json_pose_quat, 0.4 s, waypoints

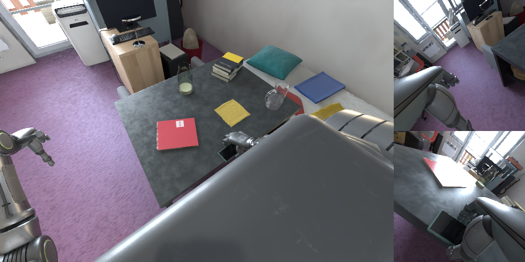R 359 -452 774, 9 0 -100, 99 6 9, 70, tips 18 10 148, 25 98 149, 4 97 149, -15 98 145, -33 81 130. L 729 265 982, 0 0 -100, -100 0 0, 114, tips 18 13 147, 25 -124 148, 5 -124 149, -15 -125 145, -33 -123 122. Camera 112 -42 1593, 46 -33 -82, -58 -81 0
{"right": {"position": [0.359, -0.452, 0.774], "rotation": [0.033, 0.684, 0.728, 0.032], "gripper": 0.070, "thumb": [0.018, 0.010, 0.148], "index": [0.025, 0.098, 0.149], "middle": [0.004, 0.097, 0.149], "ring": [-0.015, 0.098, 0.145], "little": [-0.033, 0.081, 0.130]}, "left": {"position": [0.729, 0.265, 0.982], "rotation": [0.000, 0.707, -0.707, -0.001], "gripper": 0.114, "thumb": [0.018, 0.013, 0.147], "index": [0.025, -0.124, 0.148], "middle": [0.005, -0.124, 0.149], "ring": [-0.015, -0.125, 0.145], "little": [-0.033, -0.123, 0.122]}}

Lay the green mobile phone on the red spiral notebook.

{"right": {"position": [0.357, -0.453, 0.771], "rotation": [0.029, 0.685, 0.727, 0.029], "gripper": 0.051, "thumb": [0.019, 0.033, 0.146], "index": [0.025, 0.084, 0.148], "middle": [0.005, 0.088, 0.148], "ring": [-0.015, 0.094, 0.145], "little": [-0.033, 0.092, 0.130]}, "left": {"position": [0.729, 0.265, 0.983]}}
